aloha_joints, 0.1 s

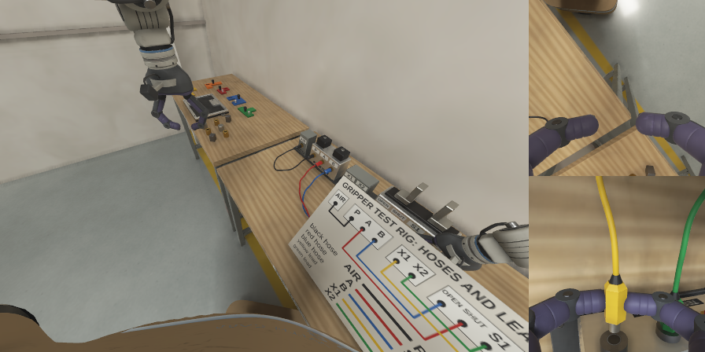R joints 63 76 -84 106 -55 -8 76, 356 -413 899, 23 20 -95, 74 60 31, 10, tips 0 -15 129, 0 12 128. L joints 137 12 -141 71 -71 54 53, 461 271 1202, 0 0 -100, -12 99 0, 28, tips 0 23 130, 0 -22 131. Torso joints 585. Base. Camera 96 10 1455, 67 11 -73, 15 -99 0
[2.389, 0.215, -2.458, 1.236, -1.248, 0.948, 0.931, 0.23, 0.000, 0.023, 0.130, 0.000, -0.022, 0.131, 1.101, 1.319, -1.458, 1.848, -0.954, -0.133, 1.322, 0.08, 0.000, -0.015, 0.129, 0.000, 0.012, 0.128, 0.585, 0.000, 0.000, 0.000]

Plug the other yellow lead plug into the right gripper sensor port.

[2.387, 0.213, -2.460, 1.233, -1.247, 0.950, 0.930, 0.23, 0.000, 0.023, 0.130, 0.000, -0.022, 0.131, 1.103, 1.318, -1.457, 1.834, -0.956, -0.126, 1.314, 0.00, 0.000, 0.004, 0.115, 0.000, -0.013, 0.113, 0.585, 0.000, 0.000, 0.000]
